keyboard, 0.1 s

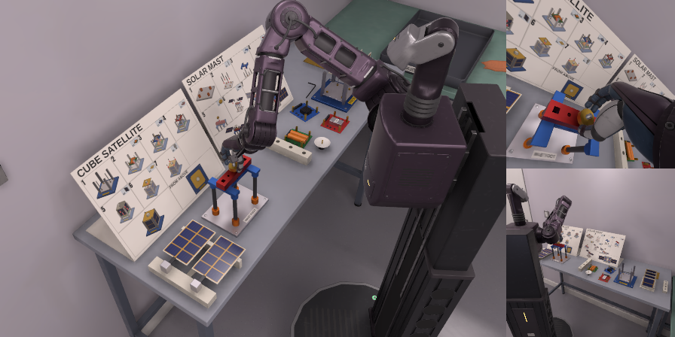R -54 910 906, 0 100 0, -63 0 78, 30, tips 12 19 104, 20 61 105, 5 61 105, -9 35 48, -18 35 43. Base. Camera 1099, 0 71 70, 100 0 0

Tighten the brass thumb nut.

> q12 thumb -1 -2 0
